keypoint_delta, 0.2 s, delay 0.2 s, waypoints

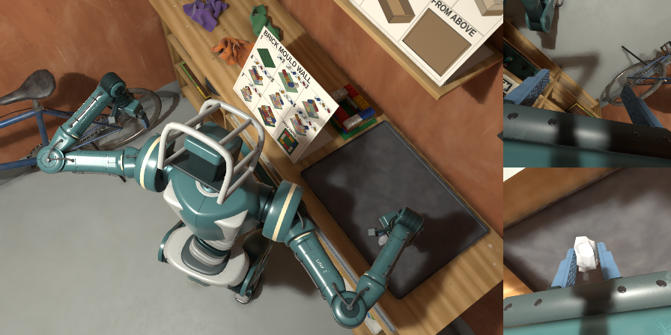R 440 1256 327, 0 100 2, -38 -1 92, 32. L -435 1202 753, 0 100 0, -92 0 38, 110. Base. Camera 1320, 0 91 42, 100 0 0

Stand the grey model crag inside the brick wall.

R506481601495500512505500488 L501500501499500499499500499 B500500500
